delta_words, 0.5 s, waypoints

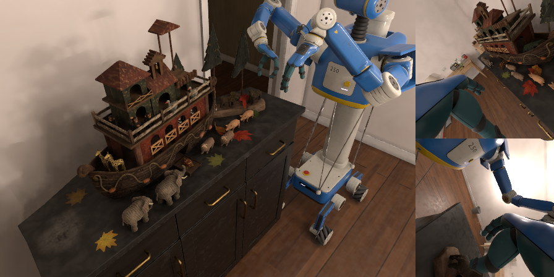R 250 675 1297, -27 84 -48, 73 -15 -67, 54, tips 15 12 124, 21 81 125, 4 81 125. L 290 541 975, 0 100 0, 73 0 68, 96, tips 15 12 123, 21 -106 124, 4 -106 125. Base. Camera 816, -3 63 77, 100 4 0

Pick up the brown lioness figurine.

R left 39 down 54 near 31 ccw 1 open 1t500500500i500500500m500500500 L right 0 tipaway 0
